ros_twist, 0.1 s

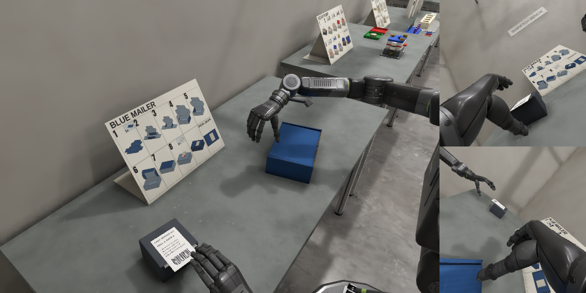R 574 -101 930, 9 40 -91, 21 89 41, 63, tips 54 -22 114, 22 57 126, 2 55 129, -13 55 123, -30 50 110. L 451 383 880, 83 -24 -50, -48 14 -86, 96, tips 15 12 123, 21 -106 124, 4 -106 126, -12 -106 122, -28 -105 102. Base. Camera 219 721 1550, 43 -68 -60, -84 -54 1

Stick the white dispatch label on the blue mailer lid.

right_twist: {linear: {x: -0.002, y: -0.004, z: 0.001}, angular: {x: 0.00, y: 0.00, z: 0.00}}
right_gripper: {position: 0.062}
right_thumb: {thumb_x: 0.000, thumb_y: 0.000, thumb_z: 0.000}
right_index: {index_x: 0.000, index_y: 0.000, index_z: 0.000}
right_middle: {middle_x: 0.000, middle_y: 0.000, middle_z: 0.000}
right_ring: {ring_x: 0.000, ring_y: 0.000, ring_z: 0.000}
right_little: {little_x: 0.000, little_y: 0.000, little_z: 0.000}
left_twist: {linear: {x: -0.002, y: -0.003, z: 0.002}, angular: {x: 0.00, y: 0.00, z: 0.00}}
left_gripper: {position: 0.096}
left_thumb: {thumb_x: 0.000, thumb_y: 0.000, thumb_z: 0.000}
left_index: {index_x: 0.000, index_y: 0.000, index_z: 0.000}
left_middle: {middle_x: 0.000, middle_y: 0.000, middle_z: 0.000}
left_ring: {ring_x: 0.000, ring_y: 0.000, ring_z: 0.000}
left_little: {little_x: 0.000, little_y: 0.000, little_z: 0.000}
cmd_vel: {linear: {x: 0.016, y: 0.087}, angular: {z: -0.03}}
